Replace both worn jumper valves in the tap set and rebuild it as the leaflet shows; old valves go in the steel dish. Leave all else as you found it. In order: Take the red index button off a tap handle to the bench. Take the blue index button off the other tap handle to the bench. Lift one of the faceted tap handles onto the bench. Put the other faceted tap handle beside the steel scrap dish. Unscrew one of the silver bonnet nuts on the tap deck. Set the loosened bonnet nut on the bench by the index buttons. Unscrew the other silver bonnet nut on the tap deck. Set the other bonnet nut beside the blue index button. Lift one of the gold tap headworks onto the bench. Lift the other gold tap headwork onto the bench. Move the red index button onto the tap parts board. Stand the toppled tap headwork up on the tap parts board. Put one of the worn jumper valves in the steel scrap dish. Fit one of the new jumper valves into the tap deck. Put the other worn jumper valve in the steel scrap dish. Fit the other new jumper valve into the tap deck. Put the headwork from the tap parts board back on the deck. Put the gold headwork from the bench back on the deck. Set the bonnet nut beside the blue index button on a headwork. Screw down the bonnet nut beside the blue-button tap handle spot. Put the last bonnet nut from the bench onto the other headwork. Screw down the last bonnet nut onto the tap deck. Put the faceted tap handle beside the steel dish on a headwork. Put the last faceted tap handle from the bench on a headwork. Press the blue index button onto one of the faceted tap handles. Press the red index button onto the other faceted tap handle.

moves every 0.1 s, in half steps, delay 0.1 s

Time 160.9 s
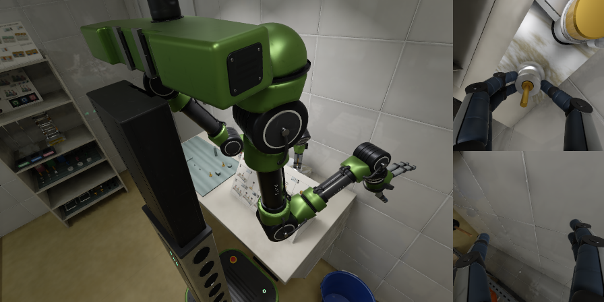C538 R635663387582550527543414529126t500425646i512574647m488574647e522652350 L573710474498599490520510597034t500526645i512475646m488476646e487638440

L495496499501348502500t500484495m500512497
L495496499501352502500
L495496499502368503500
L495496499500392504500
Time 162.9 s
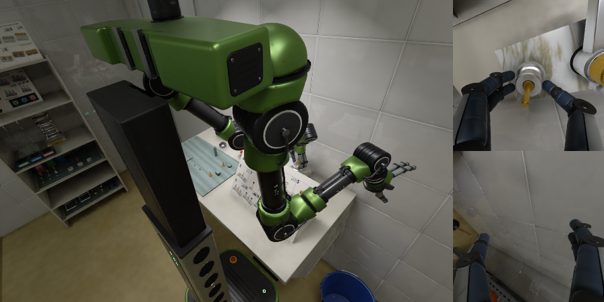C538 R635663387582550527543414529126t500425646i512574647m488574647e521652350 L573710474502599490476510597044t500532645i512470647m488471647e495632442

L498498501502648499500
L498498501502644496500
L499498503502628496500t500501501
L499498503502604496500
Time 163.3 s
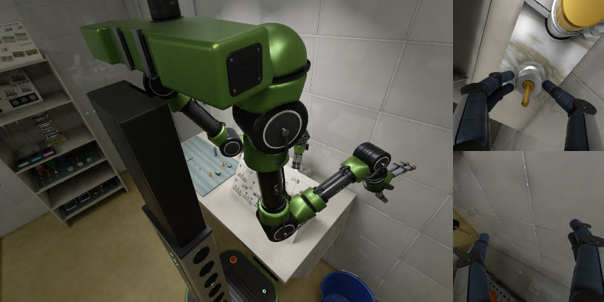C538 R635663387582550527543414529126t500425646i512574647m488574647e522652350 L573710474494599491551511586046t500532645i512469647m488469647e486639440

L499496503502568496500
L498498501501538497500
hold
hold
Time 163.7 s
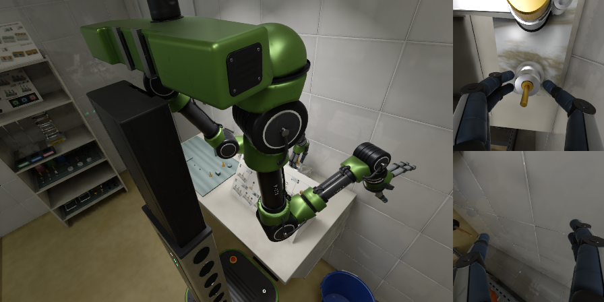C538 R635663387582550527543414529126t500425646i512574647m488574647e522652350 L573710474493600495579509561047t500533646i512469647m488469647e481642441

hold
hold
Lt500495500i500505500m500504500
Lm500505500
Lt500494500i500505500m500505500
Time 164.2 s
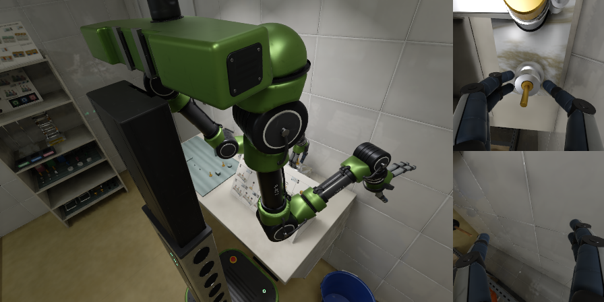C538 R635663387582550527543414529126t500425646i512574647m488574647e522652350 L573710474493600494580509560046t500532646i512469647m488469647e481642441

Lt500494500i500505500m500505500
Lt500497500i500505500m500505500
Li500501500m500501500
Lt500492497i500505498m500505498
Lt500486495i500510497m500509497
L498498501500496500500t500482494i500513496m500513496
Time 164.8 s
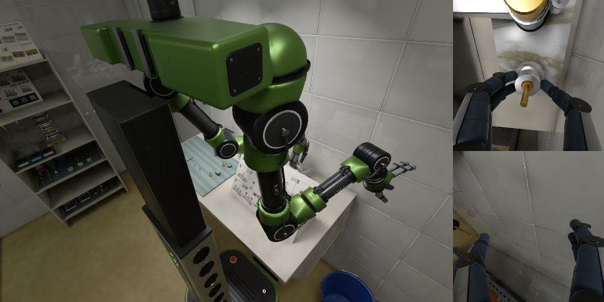C538 R635663387582550527543414529126t500425646i512574647m488574647e522652350 L573710474493600494580509560036t500527646i512474647m488474647e481642441

L498496501500478500500
L497494499500452500500
L496494500500418500500
L496494500500388500500
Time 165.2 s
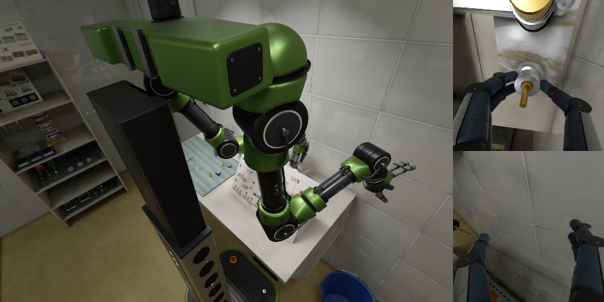C538 R635663387582550527543414529126t500425646i512574647m488574647e522652350 L573710474493600494574509567034t500525645i512475646m488474646e481641441

L496494500501368502500
L496494500503356501500
L495494499503350501500
L495494499503348501500
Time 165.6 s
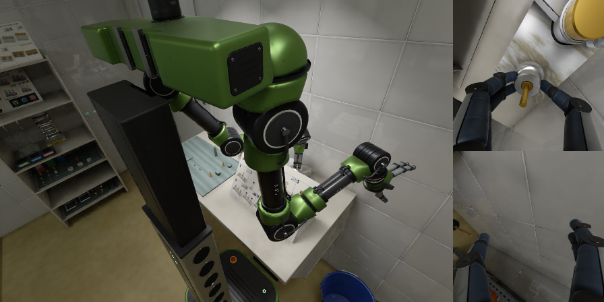C538 R635663387582550527543414529126t500425646i512574647m488574647e521652350 L573710474498599490520510597034t500526645i512475646m488475646e487638440

L495492499503348501500
L496492498501350502500
L496492498501368502500
L495492499499390503500
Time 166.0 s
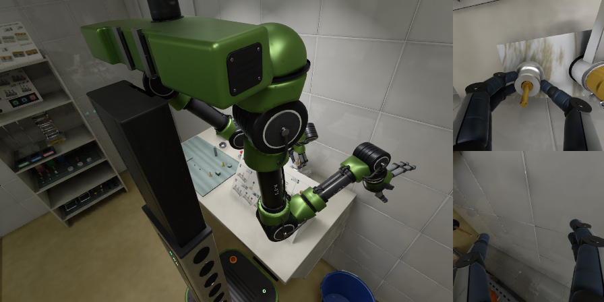C538 R635663387582550527543414529126t500425646i512574647m488574647e521652350 L572710474506600492444510582033t500526645i512475646m488475646e498630443

L496492498499428503500
L497492499499460503500
L497494499
hold
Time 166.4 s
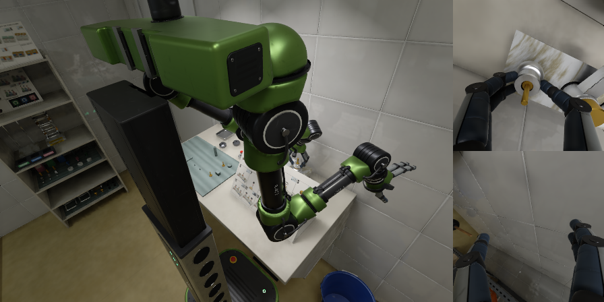C538 R635663387582550527543414529126t500425646i512574647m488574647e521652350 L572709474508600496412509547033t500525645i512475646m488474646e504624446

hold
hold
L496496500500522500500
L496496500499546498500
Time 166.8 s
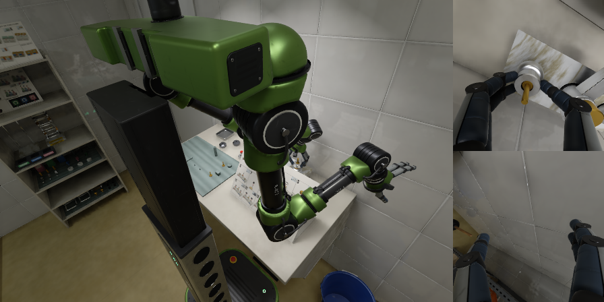C538 R635663387582550527543414529126t500425646i512574647m488574647e521652350 L572709474507600496411508545033t500525645i512475646m488474646e505623446

L498496501501580497500
L498496501501606497500
L498494501502626499500
L498494501502634499500
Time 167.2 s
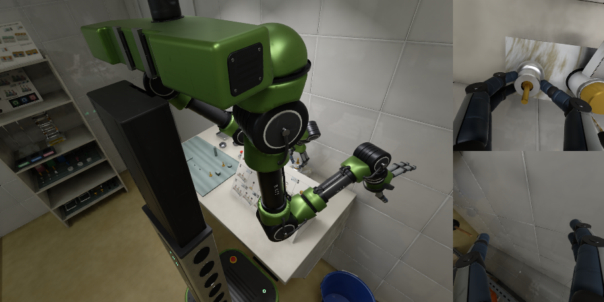C538 R635663387582550527543414529126t500425646i512574647m488574647e521652350 L573709474506600492437510577033t500525645i512475646m488475646e500628444

L498494501503622501500
L498492501503602501500
L498482501503568501500
L498466501
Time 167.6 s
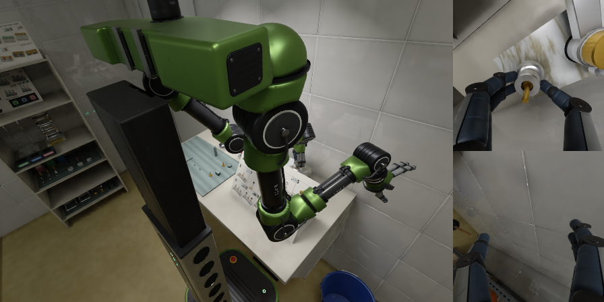C538 R635663387582550527543414529126t500425646i512574647m488574647e522652350 L573708474500600491495509599033t500525645i512475646m488474646e491635441

L497442502
L495418503
L487402513
L474398527
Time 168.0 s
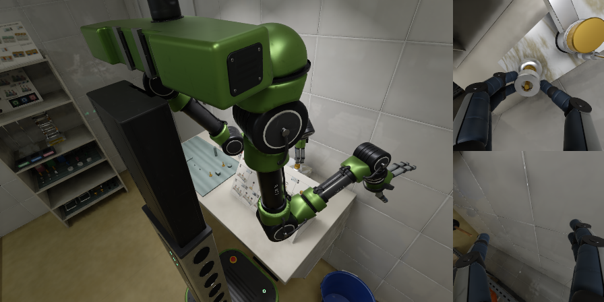C538 R635663387582550527543414529126t500425646i512574647m488574647e522652350 L573699474499600492506508599033t500525645i512475646m488474646e488638440

L454410555499498498500
L433430582
L414454605500496500500
L405472617500496500500
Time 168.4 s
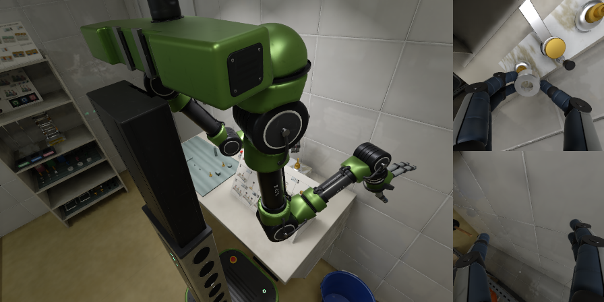C538 R635663387582550527543414529126t500425646i512574647m488574647e522652350 L566686483500600491505509599033t500525645i512475646m488474646e484639442

L402488621500494500500
L401500622
L402514621501494502500
L404524620
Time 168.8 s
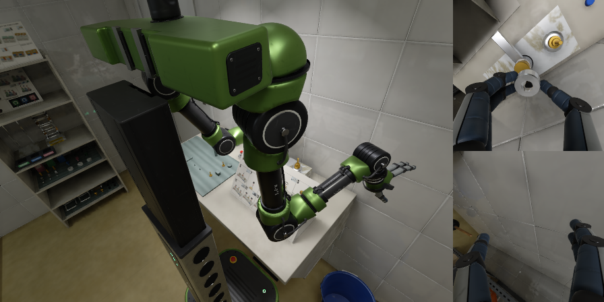C538 R635663387582550527543414529126t500425646i512574647m488574647e522652350 L551684502501600491502509600033t500525645i512475646m488474646e477642447

L405538617501494502500
L407550614
L411564609502494499500
L415578604
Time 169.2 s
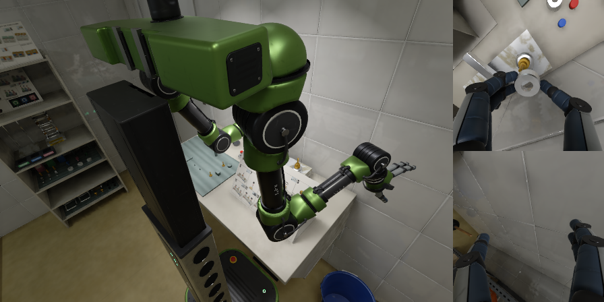C538 R635663387582550527543414529126t500425646i512574647m488574647e522652350 L537690520500600491500509600033t500525645i512475646m488474646e471643453

L424594595502496499500
L431608583
L445622568
L456630552502498499500
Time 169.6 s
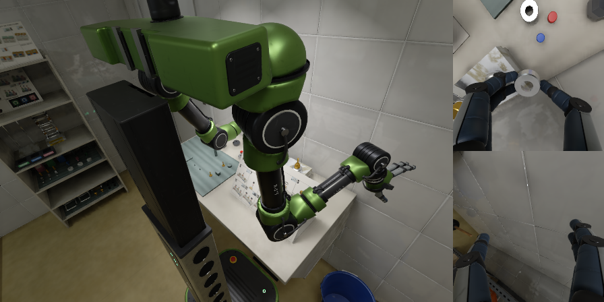C538 R635663387582550527543414529126t500425646i512574647m488574647e522652350 L526705535500600491498509600033t500525645i512475646m488474646e468643458

L470630536
L480622521
L489594509
L496562500
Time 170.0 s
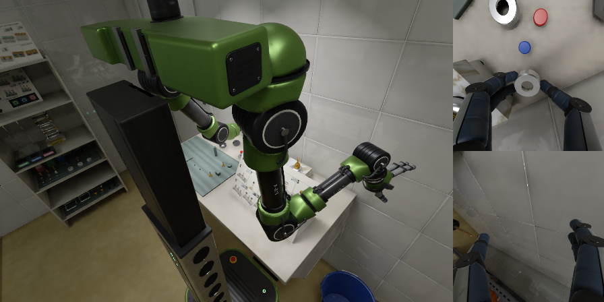C538 R635663387582550527543414529126t500425646i512574647m488574647e522652350 L521725541500600491497509600033t500525645i512475646m488474646e469640464

L498532497
hold
hold
L501500497
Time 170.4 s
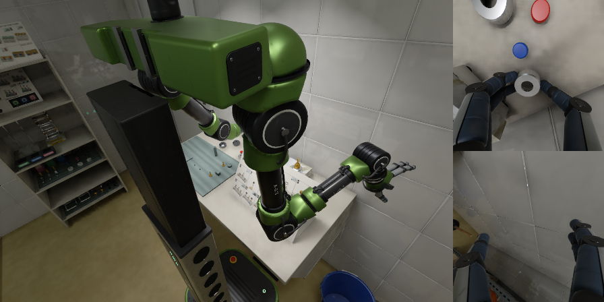C538 R635663387582550527543414529126t500425646i512574647m488574647e521652350 L521732541501600491497509600033t500525645i512475646m488474646e471637467

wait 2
Lt500488496i500509497m500510497
L497496499t500496499i500503499m500503499
Lt500501500i500499500m500499500
L497492499t500502500i500498500m500498500
L499478498t500503500i500497500m500497500
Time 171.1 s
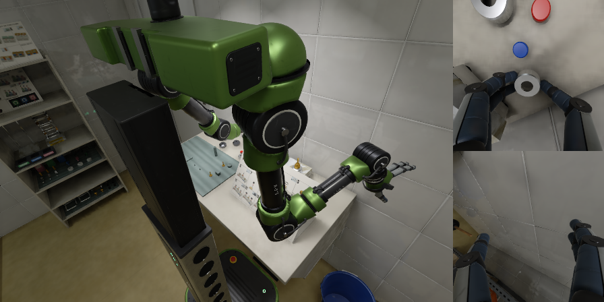C538 R635663387582550527543414529126t500425646i512574647m488574647e521652350 L521732541501600492497508600035t500526645i512474646m488473646e471637467

L499456498t500504500i500496500m500496500
L503426493t500508500i500492500m500492500
L508396486m500494500
L519378473i500495500
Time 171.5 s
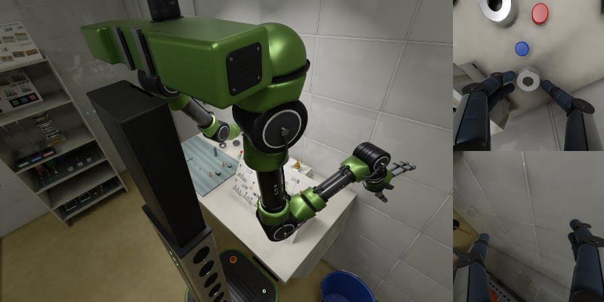C538 R635663387582550527543414529126t500425646i512574647m488574647e521652350 L521726541501600492497508600044t500531645i512470647m488469646e470639465

L528370458498502501500
L541376440
L554384426
L565398414498504501500
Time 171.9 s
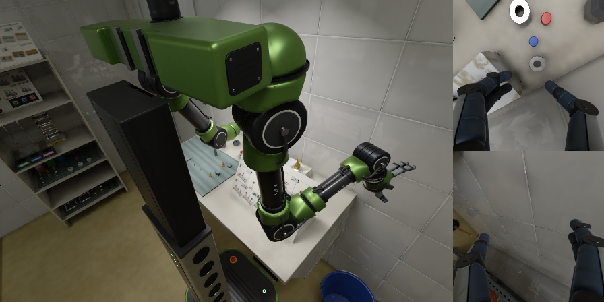C538 R635663387582550527543414529126t500425646i512574647m488574647e521652350 L525708536501600492498508600053t500536645i512465646m488465646e467643459

L574412405
L577428396498506501500
L581440391
L586454386498506501500
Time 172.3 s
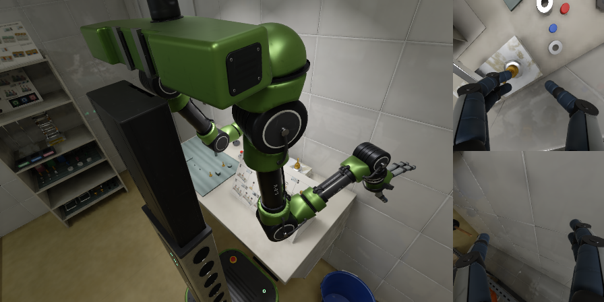C538 R635663387582550527543414529126t500425646i512574647m488574647e522652350 L536693522500600492499508600053t500536645i512465646m488465646e470643454

L587466385
L588480382498506501500
L588492382
L588508382497506499500
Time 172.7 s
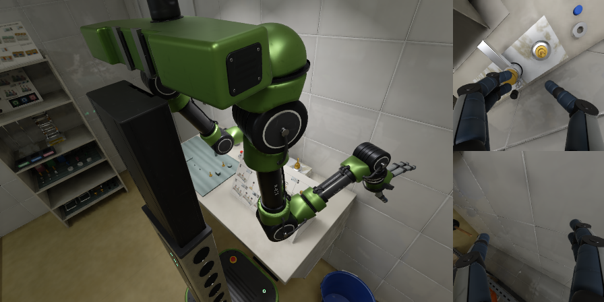C538 R635663387582550527543414529126t500425646i512574647m488574647e522652350 L549687505499600491502509600053t500536645i512465646m488465646e475643449

L587522385
L582544388
L577560396499504498500
L561580415
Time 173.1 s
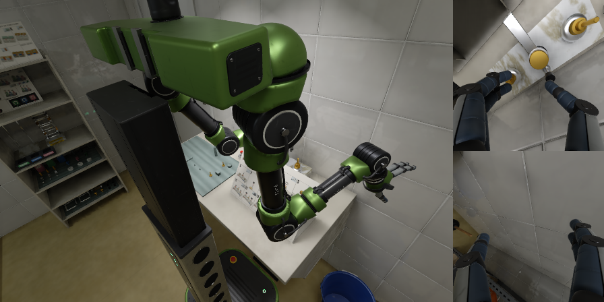C538 R635663387582550527543414529126t500425646i512574647m488574647e522652350 L563690487499600491504509599053t500536645i512465646m488465646e482640444

L547588435
L528582460
L513566478
L504542491
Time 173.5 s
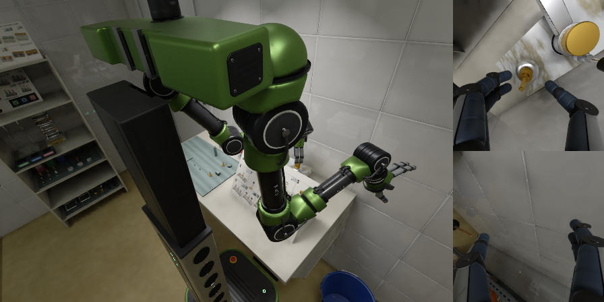C538 R635663387582550527543414529126t500425646i512574647m488574647e522652350 L572703476499600490506510599053t500536645i512465646m488465646e488637441

hold
hold
L497500499500500500500
hold
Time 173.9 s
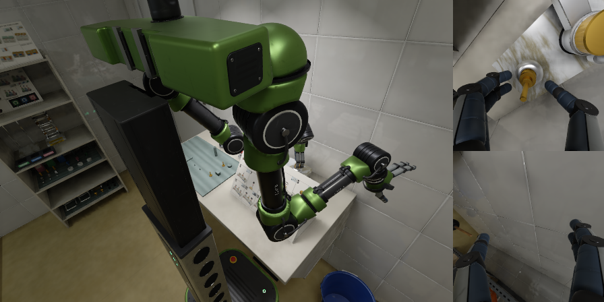C538 R635663387582550527543414529126t500425646i512574647m488574647e522652350 L573708475499600490506510599053t500536645i512465646m488465646e490637441

hold
Lt500496500i500504500m500504500
Lt500495500i500505500m500505500
hold
Lt500495500i500505500m500505500
Lt500495500i500505500m500505500
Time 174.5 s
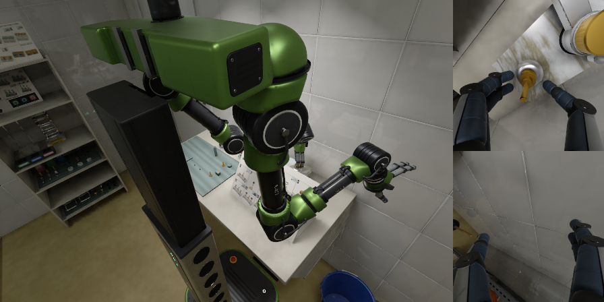C538 R635663387582550527543414529126t500425646i512574647m488574647e522652350 L573708474499600490506510599045t500531645i512469647m488469647e490637441

Li500505500m500505500
Lt500496500i500505500m500505500
Lt500496500i500505500m500505500
Lt500496500i500505500m500505500
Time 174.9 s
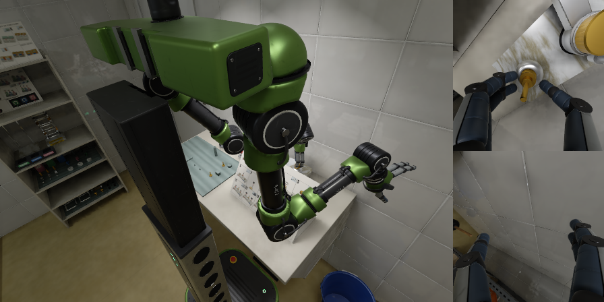C538 R635663387582550527543414529126t500425646i512574647m488574647e522652350 L573708474499600490506510599034t500526645i512475647m488475646e490637441

Lt500496500i500505500m500505500
Lt500496500i500505500m500505500
Lt500496500i500505500m500505500
Lt500496500i500505500m500505500
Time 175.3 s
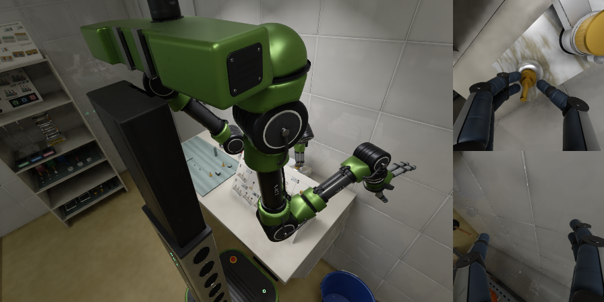C538 R635663387582550527543414529126t500425646i512574647m488574647e522652350 L573708474499600490506510599024t500521645i512481647m488480646e490637441

Lt500496500i500505500m500505500
Lt500496500i500505500m500505500
Lt500496500i500505500m500505500
Lt500496500i500499500m500505500
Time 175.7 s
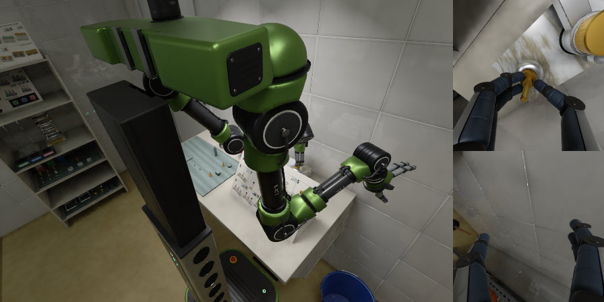C538 R635663387582550527543414529126t500425646i512574647m488574647e522652350 L573708474499600490506510599014t500517645i512485647m488486647e490637441

Lt500496500m500505500
Lt500498499i500503499m500502499
Lt500495497i500507498m500505497
Lt500494497i500508498m500506497
Lt500493497i500507498m500508497
Lt500492498i500507498
Lm500509497
hold
Lt500492497
L497496499
L497490499
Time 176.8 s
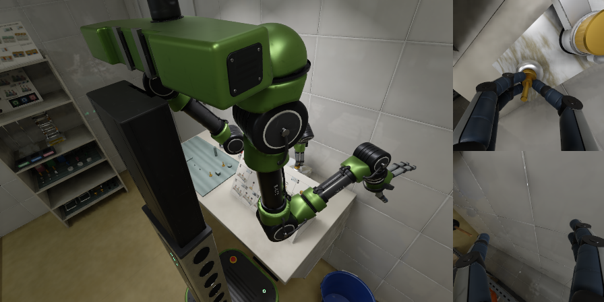C538 R635663387582550527543414529126t500425646i512574647m488574647e522652350 L573708474499600490506510599010t500514645i512487647m488487647e490636441

L497484499
L498484501i500508497
Li500509497m500504499
hold
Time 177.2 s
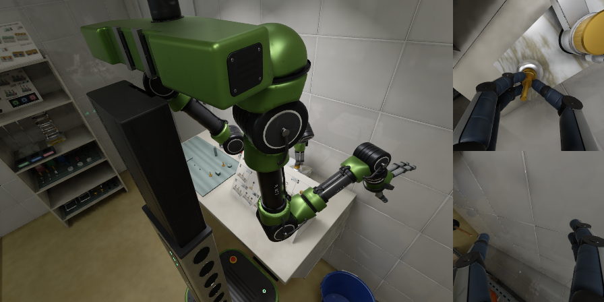C538 R635663387582550527543414529126t500425646i512574647m488574647e522652350 L573707474499600490506510599008t500513645i512487647m488490646e489637441

Lt500492497m500504498
L497496499t500491496i500510496m500506497
Lt500490495i500511495
L497496499t500489495i500512495
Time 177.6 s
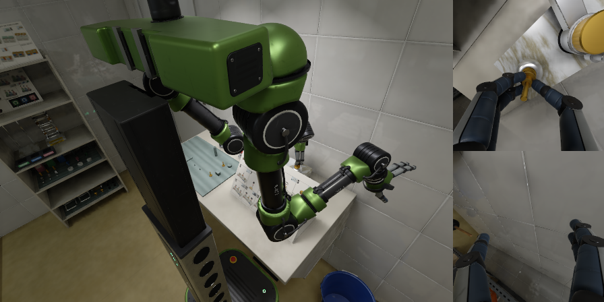C538 R635663387582550527543414529126t500425646i512574647m488574647e522652350 L573706475499600490506510599007t500513645i512487647m488490646e489637441

L496488500t500490496
L496476500m500506498
L497452502
L494430506
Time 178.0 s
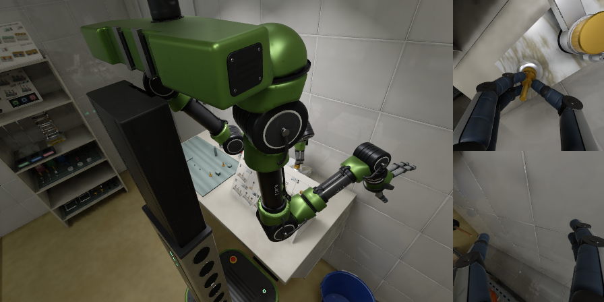C538 R635663387582550527543414529126t500425646i512574647m488574647e522652350 L573705474499600490506510599007t500513644i512487647m488490646e489637441

L477412523500498500500
L456402547500496500500
L432412573500492500500
L418428593500490500500
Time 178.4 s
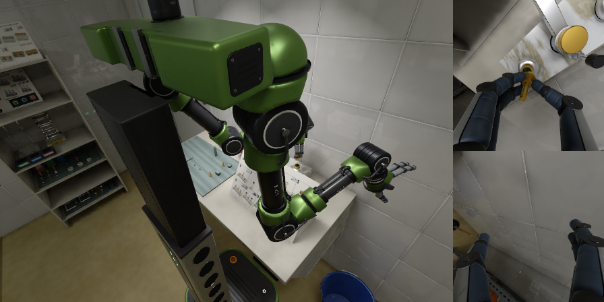C538 R635663387582550527543414529126t500425646i512574647m488574647e522652350 L571693477499600491505509599007t500513644i512488647m488490646e487638441

L407452605500488500500
L402470612500488500500
L399486616500486500500
L399496616500486500500
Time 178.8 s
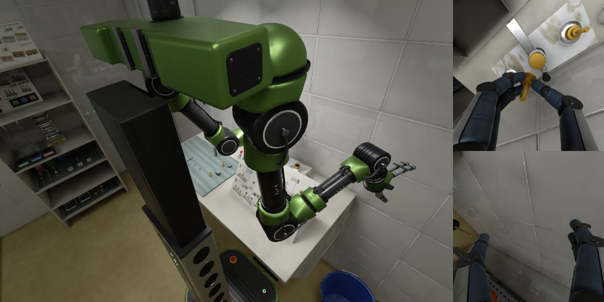C538 R635663387582550527543414529126t500425646i512574647m488574647e522652350 L558684492500600490500510600007t500513644i512488647m488491646e480641446

L399508616500486500500
L399516616500486500500
L399522616501486502500
L400530613501486502500
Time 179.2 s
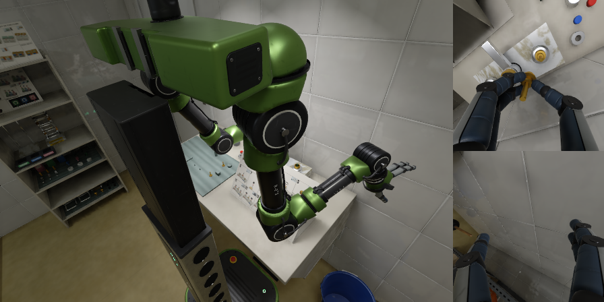C538 R635663387582550527543414529126t500425646i512574647m488574647e522652350 L543685511501599490492510599007t500513644i512488647m488491646e473643451

L402538610501486502500
L404546609502486499500i500513494m500505498
L406554608502486499500
L408564604502488499500
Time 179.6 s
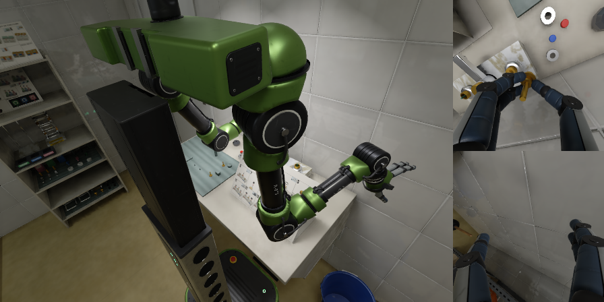C538 R635663387582550527543414529126t500425646i512574647m488574647e522652350 L528690528501599490485510598007t500513644i512488647m488491646e468643456

L412574599502488499500
L418586593502490499500
L428600583503490501500
L439612569
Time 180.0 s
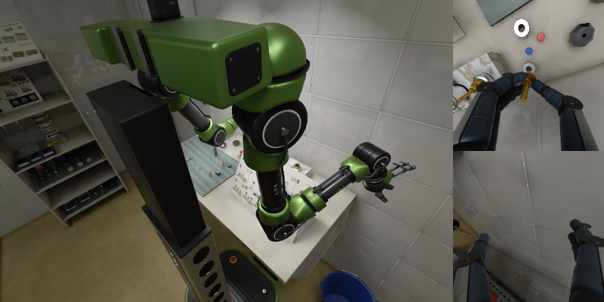C538 R635663387582550527543414529126t500425646i512574647m488574647e522652350 L515701544503599490478510597006t500513644i512488646m488491646e465641463

L455616550
L472614531502498499500
L483592515502498499500
L493564504
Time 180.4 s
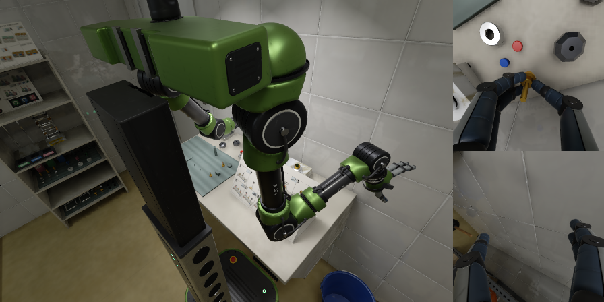C538 R635663387582550527543414529126t500425646i512574647m488574647e522652350 L506719554502599490475510596006t500513644i512488646m488491646e466637471

L497534499
hold
hold
hold
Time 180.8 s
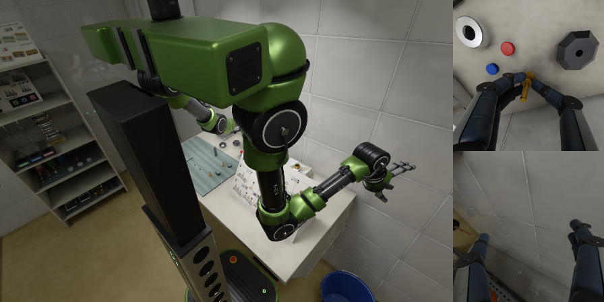C538 R635663387582550527543414529126t500425646i512574647m488574647e521652350 L506728555503600491475510596006t500513644i512488646m488491646e468634475

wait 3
L501500497
L502502496
hold
hold
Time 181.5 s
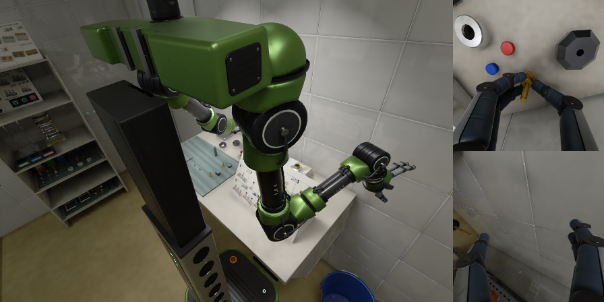C538 R635663387582550527543414529126t500425646i512574647m488574647e521652350 L506728555503600491475509596006t500513644i512488646m488491646e468634475

hold
Lt500492497i500510496m500503499
L498500497t500497499i500504499m500501500
Lt500501500i500499500m500499500
Lt500502500i500498500m500498500
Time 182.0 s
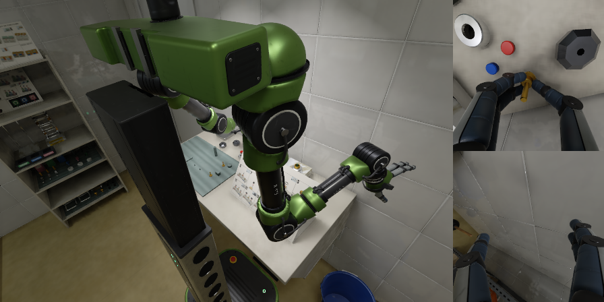C538 R635663387582550527543414529126t500425646i512574647m488574647e522652350 L506728555503600491475509596007t500514644i512488646m488490646e468634476

Lt500503500i500497500m500496500
L499496498t500504500i500496500m500495500
L498482497t500510500i500490500m500486500
L500462496t500509501i500488501m500486501
L506432487t500505501i500493501m500491501
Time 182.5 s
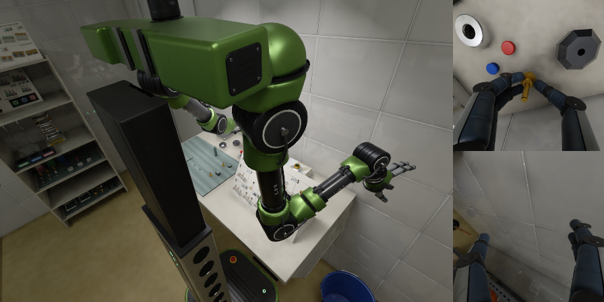C538 R635663387582550527543414529126t500425646i512574647m488574647e522652350 L506727554503600491475510596018t500519645i512483646m488485646e468634475

L516408476500498500500t500502501
L530398456500496500500
L545396438500494500500i500501500m500501500
L556404422498492501500
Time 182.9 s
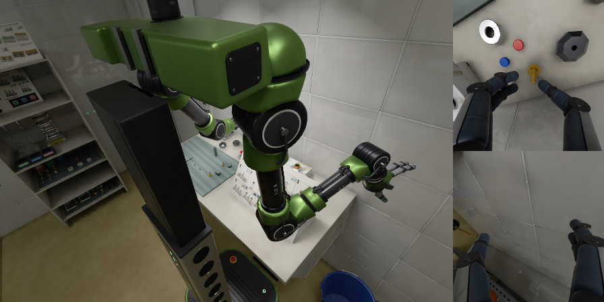C538 R635662387582550527543414529126t500425646i512574647m488574647e521652350 L508716552503600491474509596032t500525646i512476647m488476647e465639469

L565412410498492501500
L570422402498492501500
L572432399
L576444394497492499500
